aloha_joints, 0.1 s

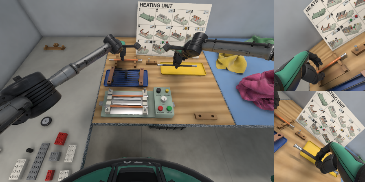R joints 87 45 -106 88 50 -50 66, 593 -212 895, -1 -3 -100, 100 -5 -1, 3, tips 15 36 123, 23 53 126, 7 55 125, -10 43 56, -22 42 51. L joints 60 14 -63 56 21 -49 48, 690 81 871, 16 0 -99, -99 1 -16, 24, tips 15 -28 124, 23 -66 125, 6 -67 125, -10 -40 66, -21 -39 59. Torso joints 318. Base. Head 0 52. Camera 98 -1 1363, 57 0 -82, 0 -100 0
[1.042, 0.245, -1.092, 0.970, 0.366, -0.859, 0.839, 0.25, 0.015, -0.028, 0.124, 0.023, -0.066, 0.125, 0.006, -0.067, 0.125, -0.010, -0.040, 0.066, -0.021, -0.039, 0.059, 1.520, 0.792, -1.850, 1.542, 0.869, -0.871, 1.147, 0.03, 0.015, 0.036, 0.123, 0.023, 0.053, 0.126, 0.007, 0.055, 0.125, -0.010, 0.043, 0.056, -0.022, 0.042, 0.051, 0.318, 0.000, 0.000, 0.000, -0.001, 0.909]

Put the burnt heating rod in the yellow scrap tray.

[1.097, 0.117, -1.093, 0.714, 0.384, -0.744, 0.783, 0.24, 0.015, -0.027, 0.124, 0.023, -0.065, 0.125, 0.006, -0.066, 0.125, -0.010, -0.040, 0.066, -0.021, -0.039, 0.059, 1.527, 0.788, -1.868, 1.401, 0.949, -0.784, 1.021, 0.00, 0.017, 0.053, 0.117, 0.021, 0.042, 0.121, 0.006, 0.047, 0.121, -0.011, 0.043, 0.056, -0.022, 0.042, 0.051, 0.318, 0.000, 0.000, 0.000, -0.001, 0.908]
